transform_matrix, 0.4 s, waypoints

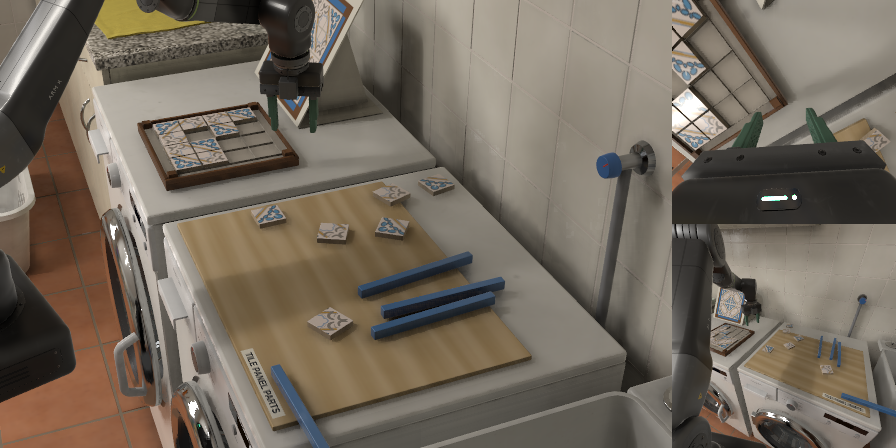R 735 130 91, 5 6 -100, 72 -69 0, 62. Base. Camera -176 -1273 928, 49 69 -54, 81 -59 -1
matrix: 0.690 0.722 0.053 0.735 0.719 -0.692 0.061 0.130 0.081 -0.004 -0.997 0.091; gripper: 0.062
base: 0.000 0.000 0.000

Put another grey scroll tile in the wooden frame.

matrix: 0.947 0.320 0.028 0.784 0.320 -0.947 0.010 -0.026 0.030 0.000 -1.000 0.086
